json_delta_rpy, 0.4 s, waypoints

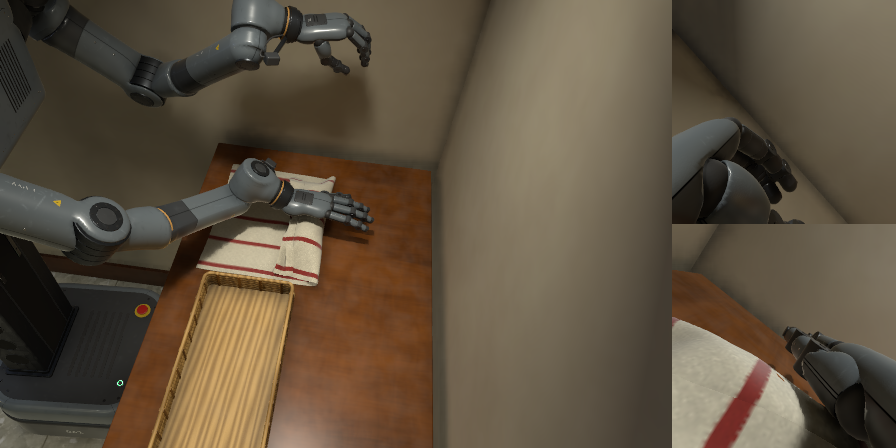R 698 72 -1, 37 -3 -93, 92 -7 38, 28, tips 58 103 74, 33 143 96, 6 153 101, -22 144 97. L 720 220 339, 55 16 -82, -81 -13 -57, 24, tips 17 -26 123, 25 -67 124, 6 -67 125, -14 -67 121. Base. Camera 673 -698 943, 4 64 -77, 100 4 8

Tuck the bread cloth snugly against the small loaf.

{"right": {"position": {"x": -0.4, "y": 0.1, "z": -3.2}, "thumb": {"thumb_x": 0.7, "thumb_y": -0.3, "thumb_z": 0.2}, "index": {"index_x": 0.1, "index_y": 0.5, "index_z": -0.6}, "middle": {"middle_x": 0.0, "middle_y": 0.7, "middle_z": -0.8}, "ring": {"ring_x": -0.2, "ring_y": -0.5, "ring_z": 0.7}}, "left": {"grip": 0.26, "thumb": {"thumb_x": 0.0, "thumb_y": 0.2, "thumb_z": 0.3}, "index": {"index_x": 0.1, "index_y": 0.1, "index_z": 0.0}, "middle": {"middle_x": 0.0, "middle_y": 0.1, "middle_z": 0.0}, "ring": {"ring_x": -0.2, "ring_y": 0.7, "ring_z": 0.0}}}
